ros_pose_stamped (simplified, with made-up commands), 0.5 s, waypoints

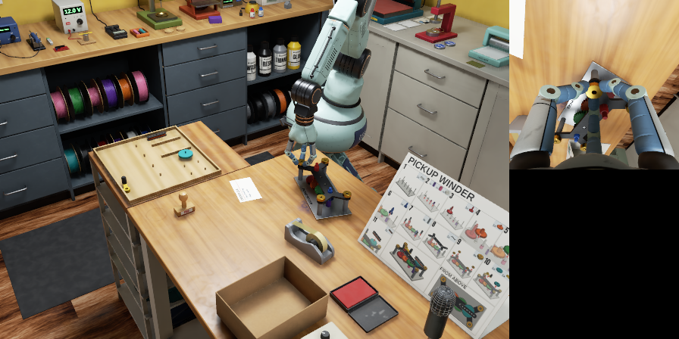R -17 -478 888, 0 0 -100, 72 69 0, 17, tips 0 -16 145, 15 8 145, -15 8 145. Base. Camera 533 -1814 1824, -40 73 -56, 88 48 1
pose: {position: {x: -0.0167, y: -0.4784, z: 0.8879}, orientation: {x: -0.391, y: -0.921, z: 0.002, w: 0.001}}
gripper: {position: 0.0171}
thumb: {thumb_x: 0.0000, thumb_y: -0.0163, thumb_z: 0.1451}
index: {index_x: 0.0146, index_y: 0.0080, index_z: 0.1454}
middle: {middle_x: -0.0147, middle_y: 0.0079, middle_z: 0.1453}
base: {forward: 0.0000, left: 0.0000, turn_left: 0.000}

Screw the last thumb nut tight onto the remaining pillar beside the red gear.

pose: {position: {x: -0.0167, y: -0.4784, z: 0.8852}, orientation: {x: -0.391, y: -0.921, z: 0.002, w: 0.001}}
gripper: {position: 0.0021}
thumb: {thumb_x: 0.0000, thumb_y: -0.0086, thumb_z: 0.1420}
index: {index_x: 0.0034, index_y: 0.0026, index_z: 0.1400}
middle: {middle_x: -0.0045, middle_y: 0.0014, middle_z: 0.1398}
base: {forward: -0.0001, left: 0.0001, turn_left: 0.000}
